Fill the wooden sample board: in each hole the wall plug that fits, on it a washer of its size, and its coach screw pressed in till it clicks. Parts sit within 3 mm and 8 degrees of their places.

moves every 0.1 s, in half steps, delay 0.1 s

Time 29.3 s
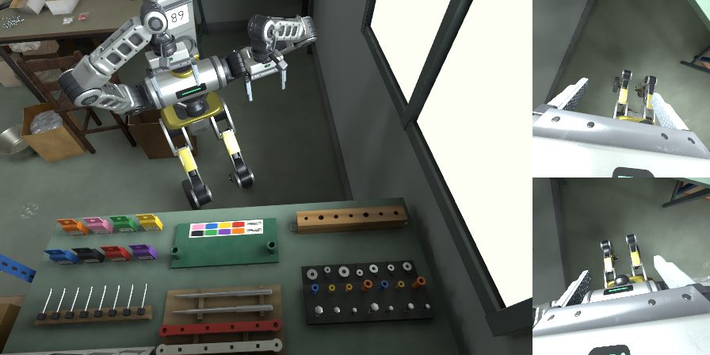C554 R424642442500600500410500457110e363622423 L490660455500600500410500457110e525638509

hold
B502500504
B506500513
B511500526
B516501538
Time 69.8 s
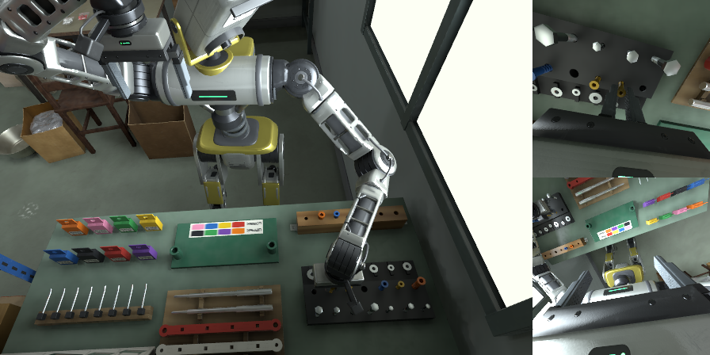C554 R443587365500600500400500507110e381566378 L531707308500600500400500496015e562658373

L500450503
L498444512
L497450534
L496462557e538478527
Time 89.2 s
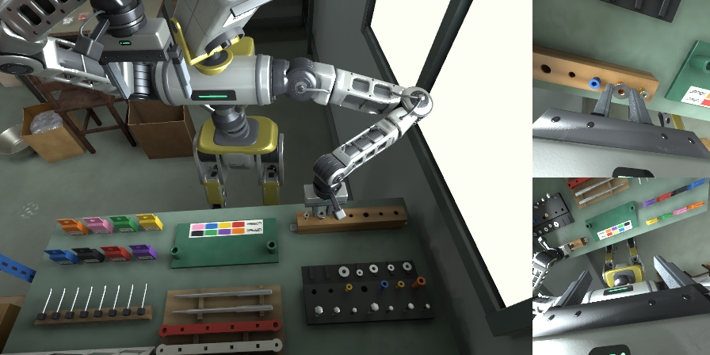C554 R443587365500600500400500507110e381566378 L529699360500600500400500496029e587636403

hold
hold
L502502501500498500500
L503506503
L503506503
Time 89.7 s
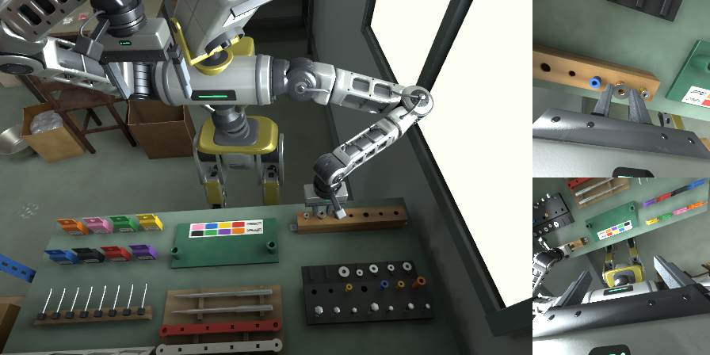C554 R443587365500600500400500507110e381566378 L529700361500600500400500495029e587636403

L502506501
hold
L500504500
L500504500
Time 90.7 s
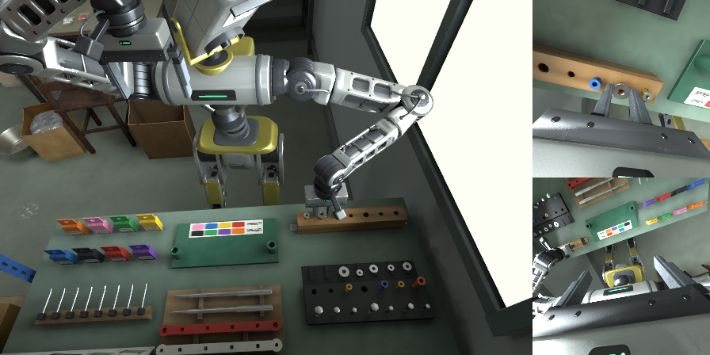C554 R443587365500600500400500507110e381566378 L530702361500600500400500495029e587636403

hold
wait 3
L500500497
hold
hold
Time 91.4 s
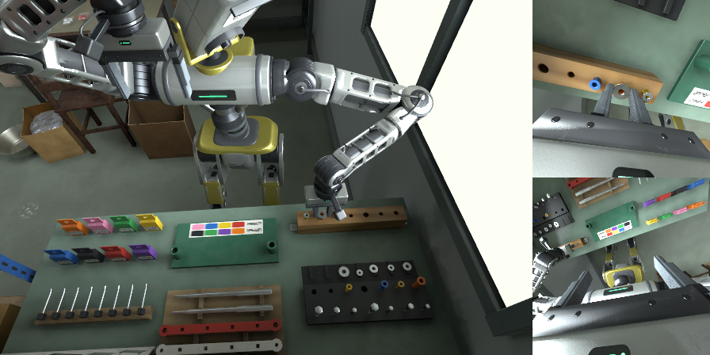C554 R443587365500600500400500507110e381566378 L530702361500600500400500495029e587636403

hold
L500500500500500500515
L500500500500500500509
hold
hold
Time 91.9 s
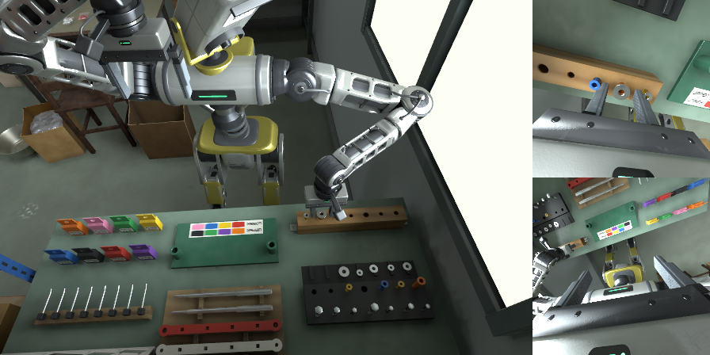C554 R443587365500600500400500507110e381566378 L530702360500600500400500495038e587636403

L501496498
L501488498
L509480492
L518480481
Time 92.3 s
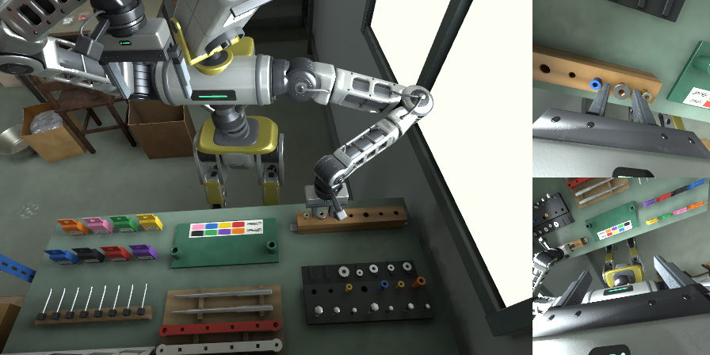C554 R443587365500600500400500507110e381566378 L530700360500600500400500495038e587635403

L533484468
L549492455
L555498447500500500497
L557502446
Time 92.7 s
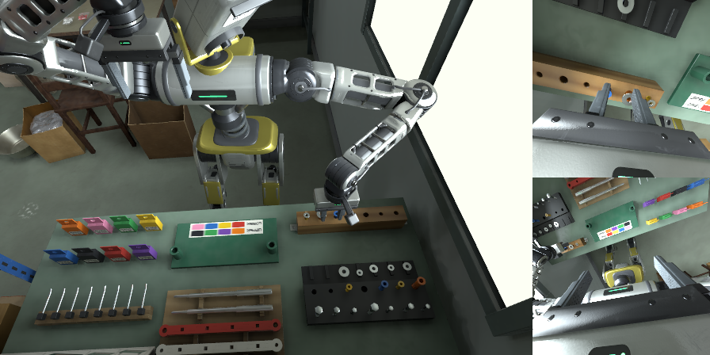C554 R443587365500600500400500507110e381566378 L539697352500600501400500495037e588631403

L555502447
L555500447
L555500447
L554500446
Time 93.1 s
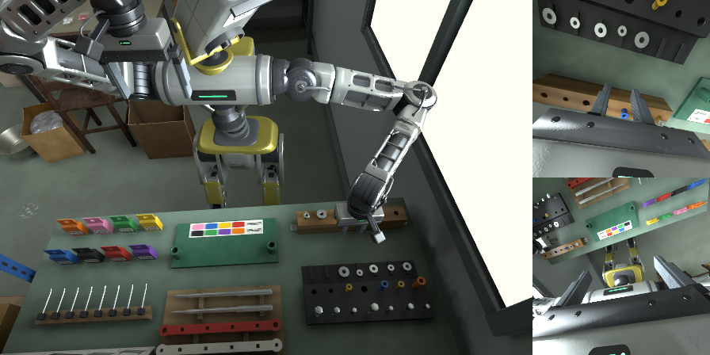C554 R443587365500600500400500507110e381566378 L549697342499600501400499495035e587633402

L551506446
L548516449
L538534456
L519554466
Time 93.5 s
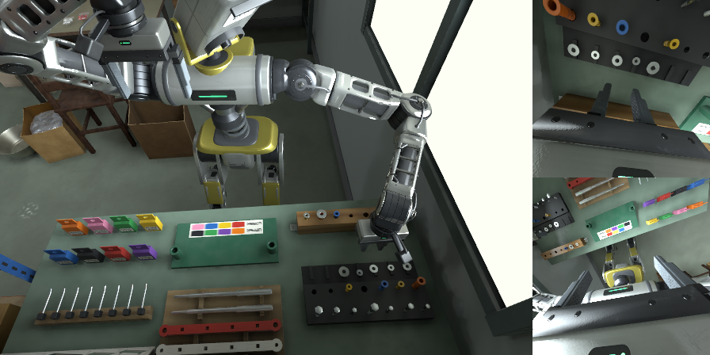C554 R443587365500600500400500507110e381566378 L561699330499600501400499495035e585640398

L505560475498502499500
L501552483
L500538487498500499500
L500524494
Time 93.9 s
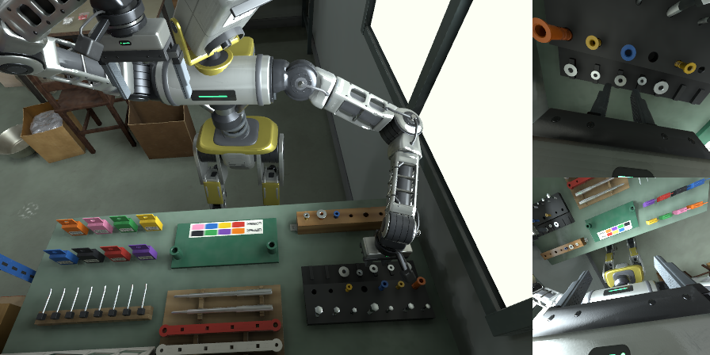C554 R443587365500600500400500507110e381566378 L564710324500600501400500496035e581648394

L500512497
hold
hold
L500500500
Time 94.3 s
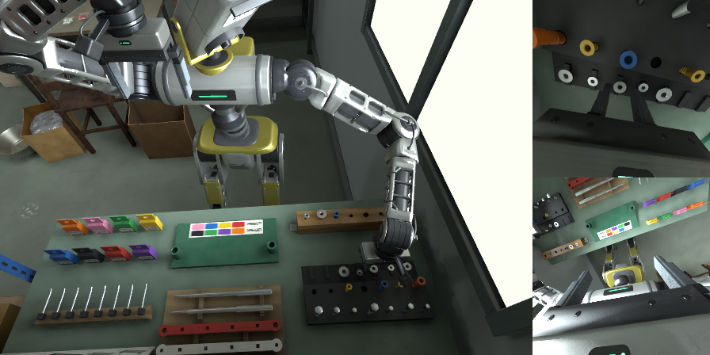C554 R443587365500600500400500507110e381566378 L564714323500600500400500496035e580649393

hold
L500502500
L502506501
L502512501
L502518501
L502518501
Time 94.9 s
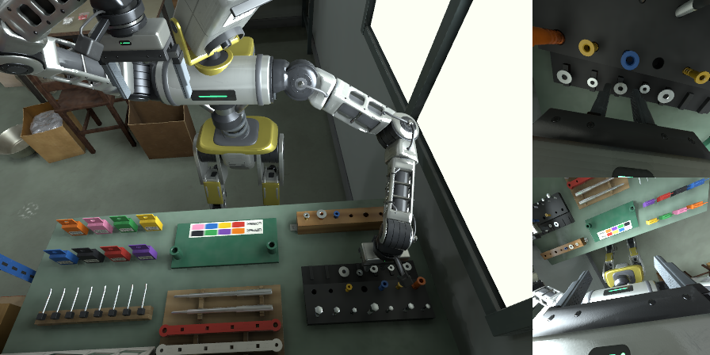C554 R443587365500600500400500507110e381566378 L564716323500600500400500496035e580650393

L501512498
L501506498
hold
hold
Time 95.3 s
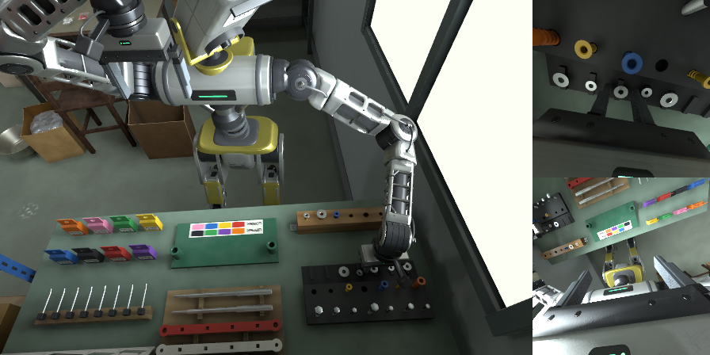C554 R443587365500600500400500507110e381566378 L564718323500600500400500496035e579651393

L500500500500500500465
hold
hold
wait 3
L500492500
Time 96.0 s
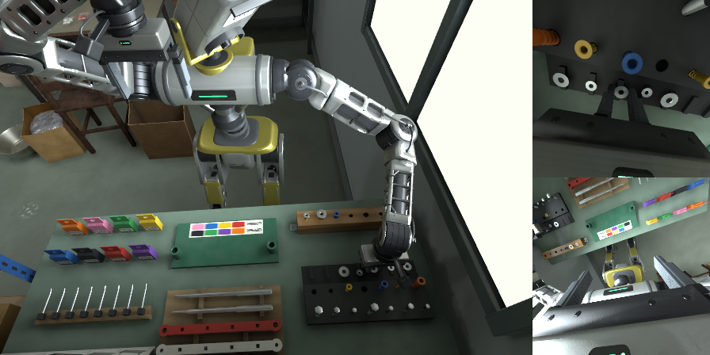C554 R443587365500600500400500507110e381566378 L564718323500600500400500496023e579651393

L500484500
L499472502
L499460504
L499448510
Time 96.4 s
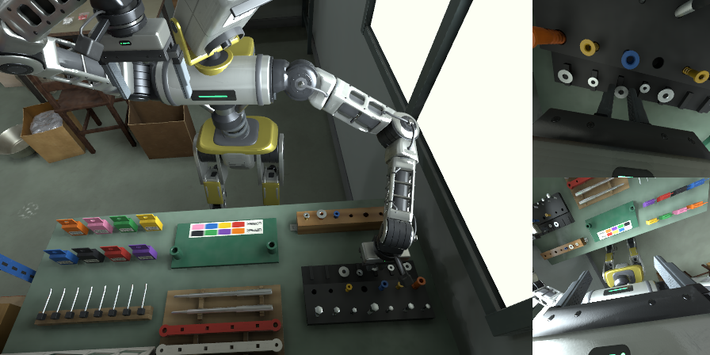C554 R443587365500600500400500507110e381566378 L564712324500600500400500496023e580648394

L502442520
L497442537
L490448552
L472462558
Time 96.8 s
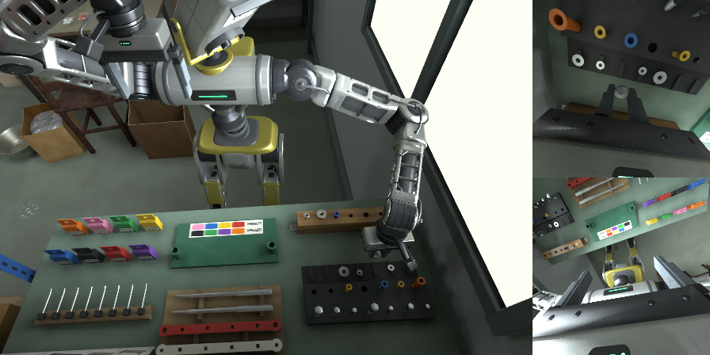C554 R443587365500600500400500507110e381566378 L563701330500600500400500496023e584642397

L455476559
L442488553
L436496548
L437502549
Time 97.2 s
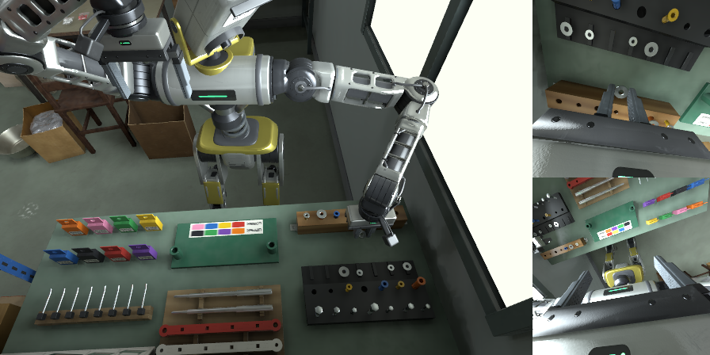C554 R443587365500600500400500507110e381566378 L553696342500600500400500496023e588630404

L442504553
L456508555
L473512556
L487512546
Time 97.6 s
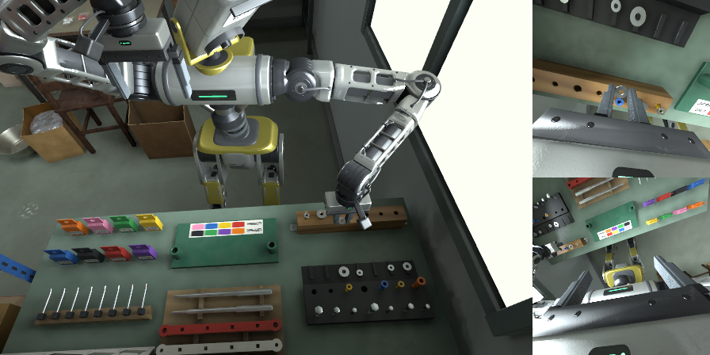C554 R443587365500600500400500507110e381566378 L542698353500600500400500496023e589627405

L494510537
L499506526
L500502516
hold
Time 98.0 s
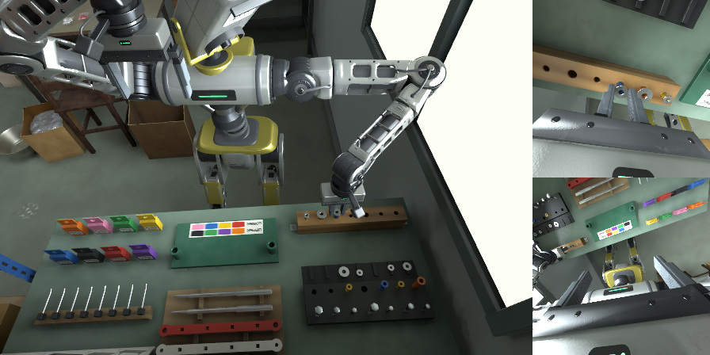C554 R443587365500600500400500507110e381566378 L541699361500600500400500496023e589617407

hold
L500500500
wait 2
L501502498
L503506497
L503508497
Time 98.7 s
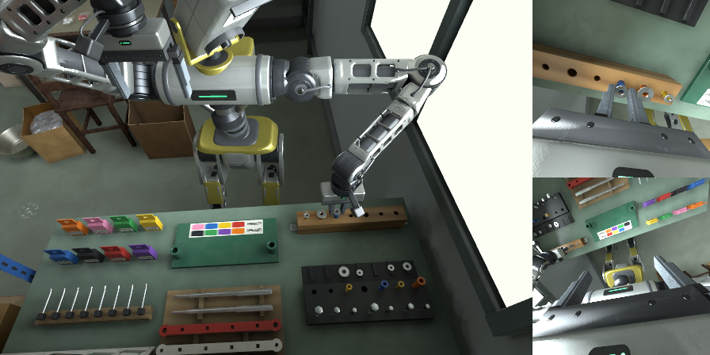C554 R443587365500600500400500507110e381566378 L541700361500600500400500496023e589617407

L503506497
hold
hold
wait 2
L500502497
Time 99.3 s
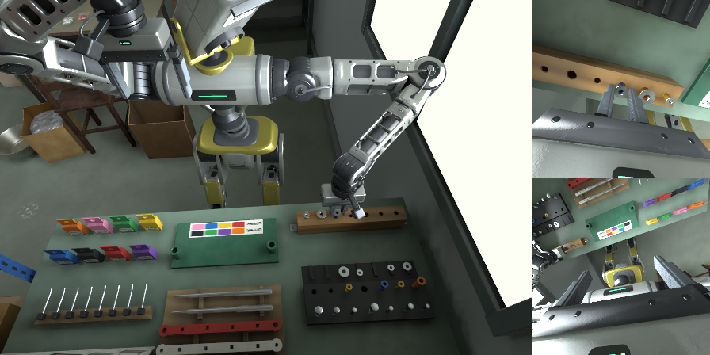C554 R443587365500600500400500507110e381566378 L541701361500600500400500496023e589618407

hold
L501502498
L500504500
hold
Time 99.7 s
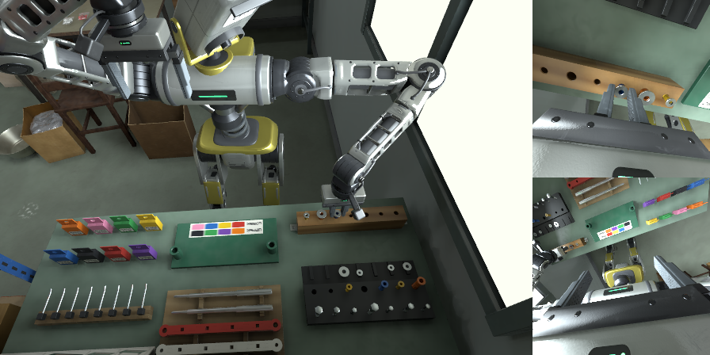C554 R443587365500600500400500507110e381566378 L541702360500600500400500496023e589619407

L500504500
L500500500
hold
hold
hold
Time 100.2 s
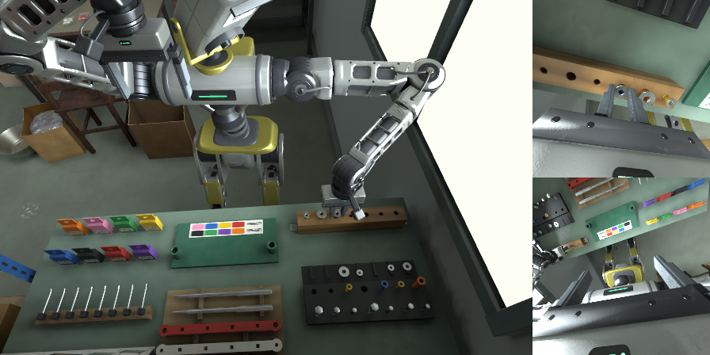C554 R443587365500600500400500507110e381566378 L541702360500600500400500496023e589619407

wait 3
L502498501
L500498503
hold
hold
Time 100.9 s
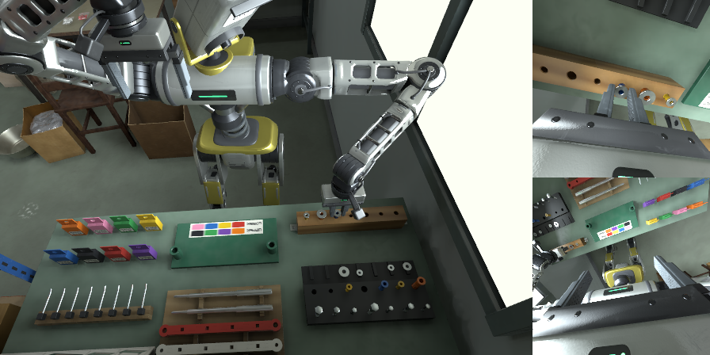C554 R443587365500600500400500507110e381566378 L541701361500600500400500496023e589618407

hold
L500500500500500500514
L500500500500500500509
hold
hold
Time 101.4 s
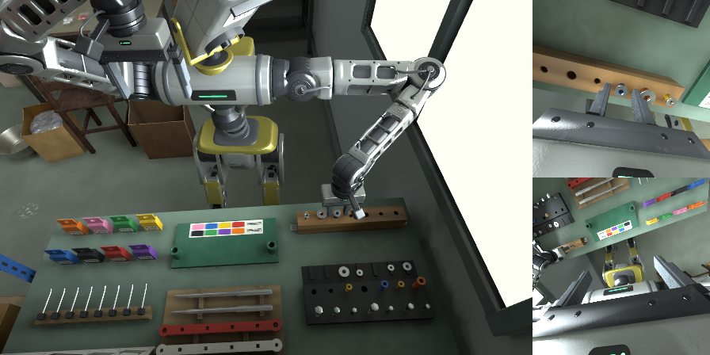C554 R443587365500600500400500507110e381566378 L541701361500600500400500496032e589618407

L500496500
L500486500
L498474493
L493464484
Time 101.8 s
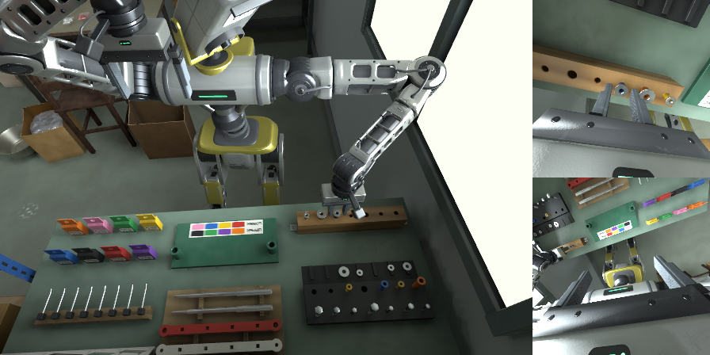C554 R443587365500600500400500507110e381566378 L541699361500600500400500496032e589617407

L487468466
L481482442
L477494428
L475498424
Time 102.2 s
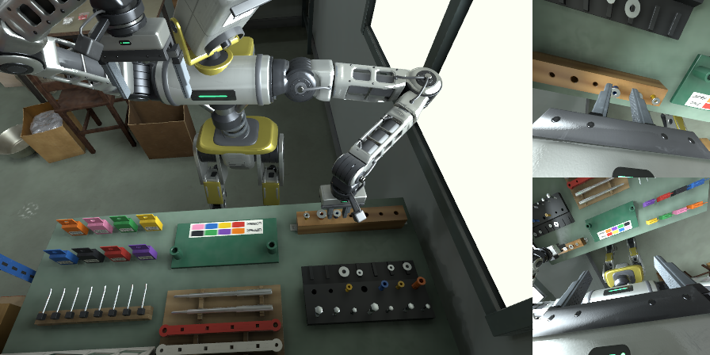C554 R443587365500600500400500507110e381566378 L539694353500600500400500496032e588629404

L475500424
L474500425
L473500424
L473498424
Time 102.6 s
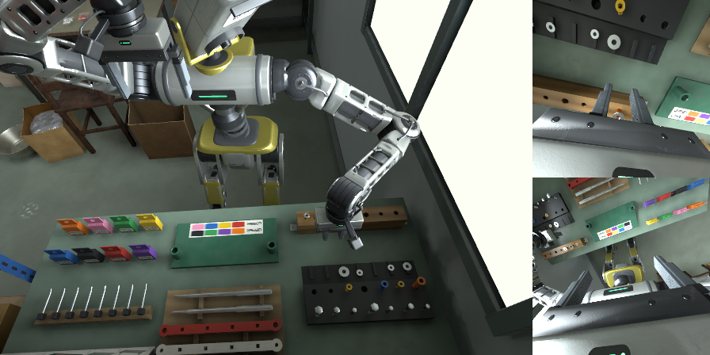C554 R443587365500600500400500507110e381566378 L533693336500600501400500496032e579650391

L473498424e459506437
L475500424e461496438
L477500422e456500441
L474500423
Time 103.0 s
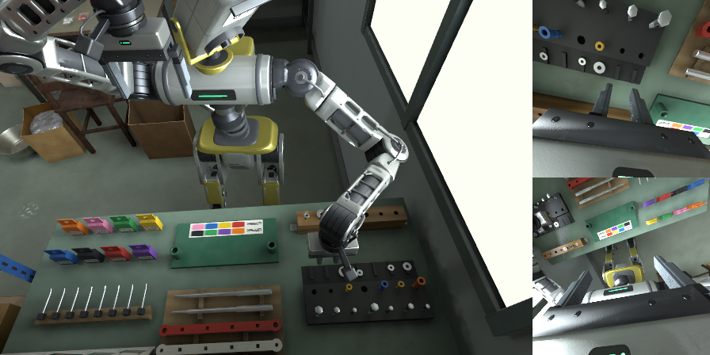C554 R443587365500600500400500507110e381566378 L527693319500600501400500496032e569654376

L474502423
L474504425
L480508433
L491512445
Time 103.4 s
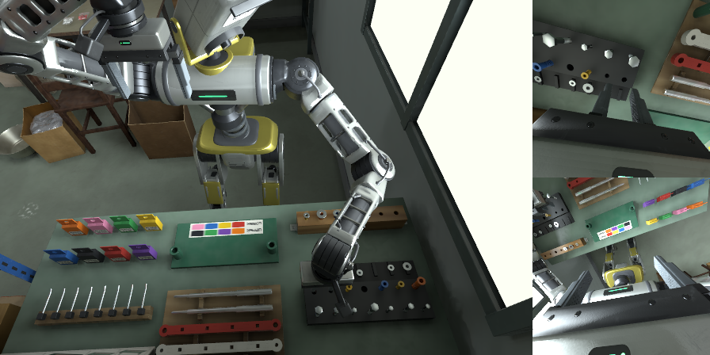C554 R443587365500600500400500507110e381566378 L521694301500600501400500496032e554653361

L498514462
L499512476
L500508487
hold
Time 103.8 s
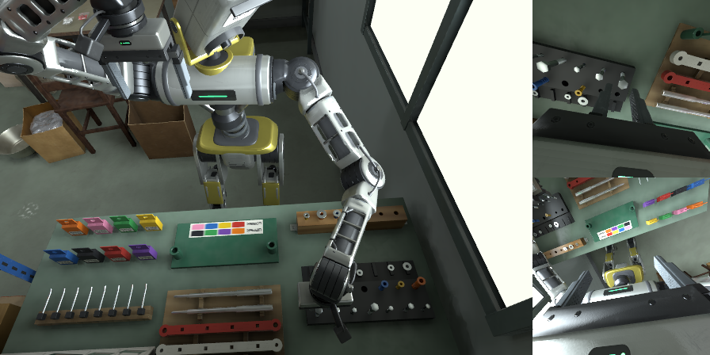C554 R443587365500600500400500507110e381566378 L521696293500600501400500496032e550652358

hold
hold
L501504498
L500510497
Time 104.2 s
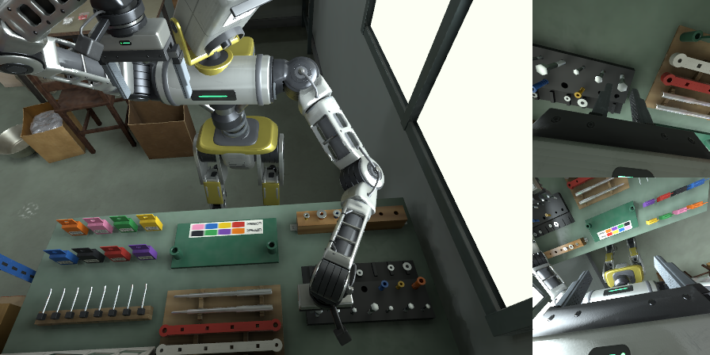C554 R443587365500600500400500507110e381566378 L521696293500600500400500496032e549652358

L497516497
L498518499
L501516498
L501512498
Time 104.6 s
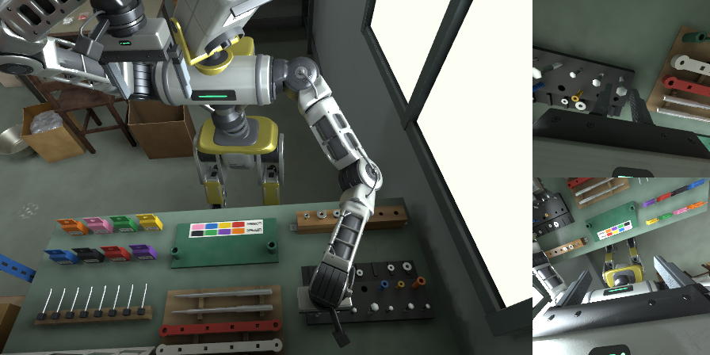C554 R443587365500600500400500507110e381566378 L520700292500600500400500496032e549653358

hold
hold
L499500502500498500468
hold
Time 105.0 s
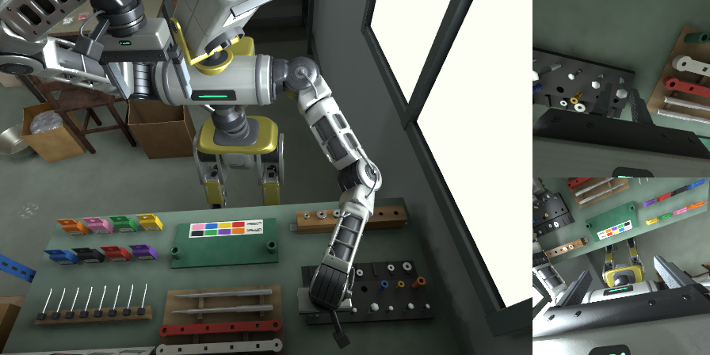C554 R443587365500600500400500507110e381566378 L520701292500600500400500496030e548653358

L500500500
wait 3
L500492500
L500484500
L500472500
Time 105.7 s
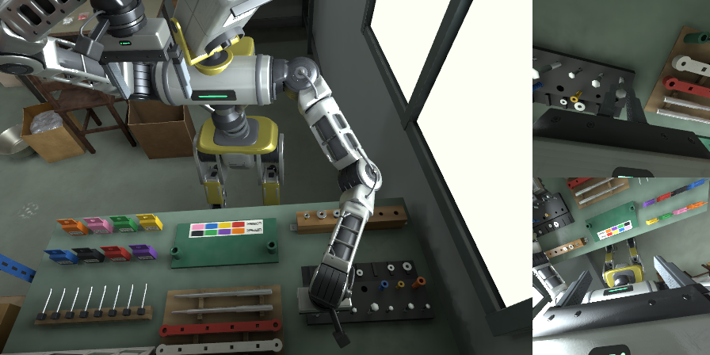C554 R443587365500600500400500507110e381566378 L520700292500600500400500495018e548653358

L500462500
L499450502
L499440507
L499438526e524476502
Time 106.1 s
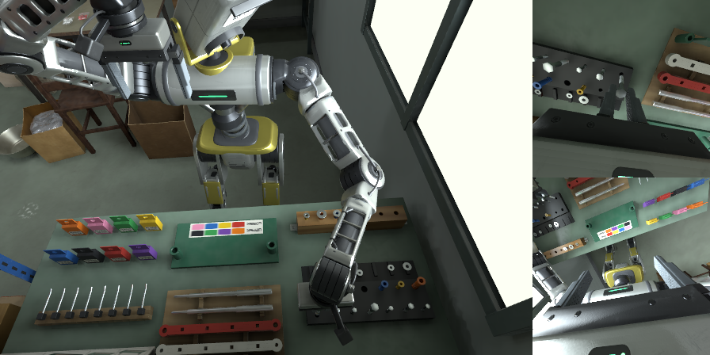C554 R443587365500600500400500507110e381566378 L520691293500600500400500495018e549651357

L499440541e542472515
L503454558500502500500e553472524
L507470569e561472533
L512488576e564470542
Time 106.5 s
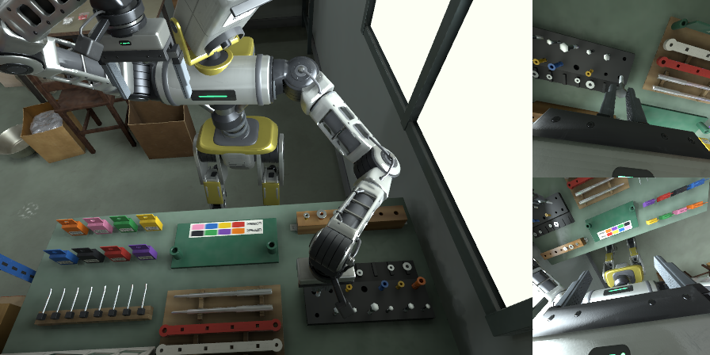C554 R443587365500600500400500507110e381566378 L521678305500600499400500496018e561644362

L518496578e562470548
L518500578e555482552
L518504578e550490556
L518502578e546486555
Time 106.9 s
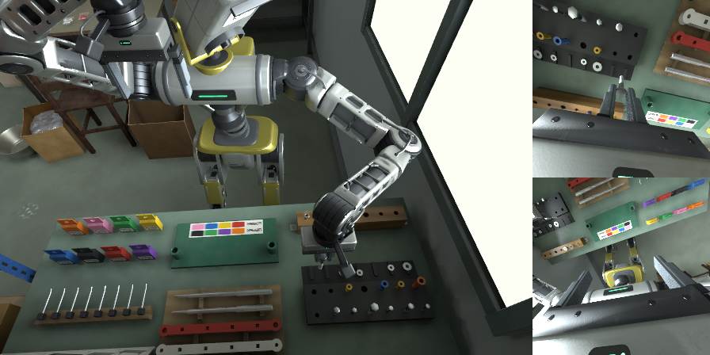C554 R443587365500600500400500507110e381566378 L524678320500600499400500496018e571640370

L518500578
L516502577
L517502575
L516500577502500501500
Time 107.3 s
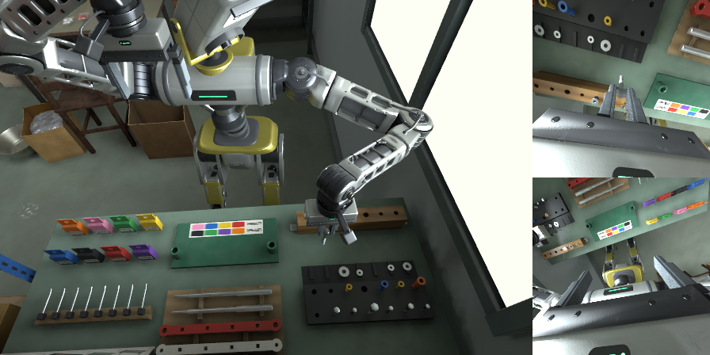C554 R443587365500600500400500507110e381566378 L528678337500600499400500496018e580636382

L513500577
L507502572
L502504562
L500506550
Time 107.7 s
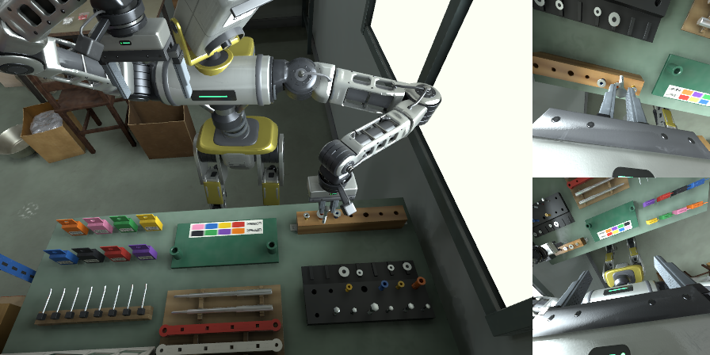C554 R443587365500600500400500507110e381566378 L530679353500600500400500496018e586629396

L500504537
L501502524
L500502516
hold
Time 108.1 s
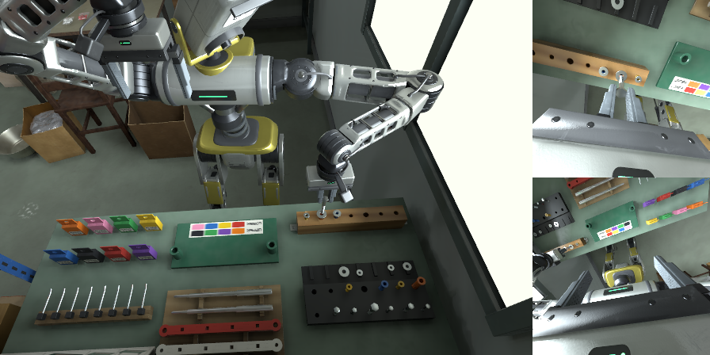C554 R443587365500600500400500507110e381566378 L530680361500600500400500496018e588623403

hold
hold
L500502500
L500504497
L500506497
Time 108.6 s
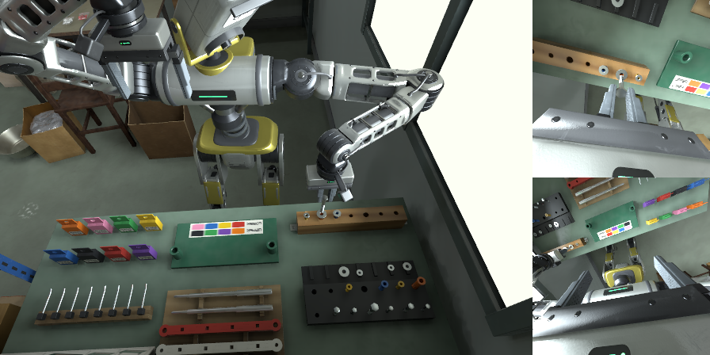C554 R443587365500600500400500507110e381566378 L530680361500600500400500496018e588623403

L500508500
L499508502
L499506502
L500506500
